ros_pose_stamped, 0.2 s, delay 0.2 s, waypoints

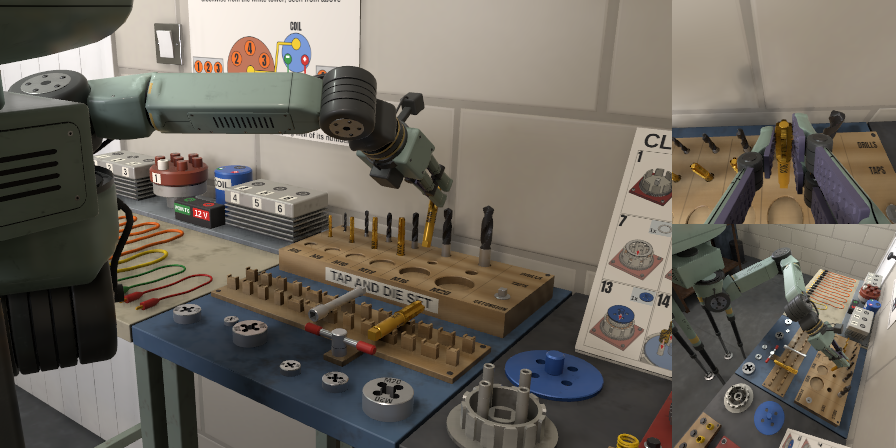R 837 -12 157, 81 -3 -59, -4 -100 0, 15. Base. Camera -40 -521 416, 75 59 -30, 62 -78 1
pose: {position: {x: 0.8368, y: -0.0118, z: 0.1572}, orientation: {x: 0.890, y: -0.015, z: 0.455, w: 0.011}}
gripper: {position: 0.0147}
base: {forward: 0.0000, left: 0.0000, turn_left: 0.000}

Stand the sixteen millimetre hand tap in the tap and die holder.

pose: {position: {x: 0.8340, y: -0.0126, z: 0.1325}, orientation: {x: 0.824, y: -0.019, z: 0.567, w: 0.011}}
gripper: {position: 0.0000}
base: {forward: 0.0000, left: -0.0001, turn_left: 0.000}
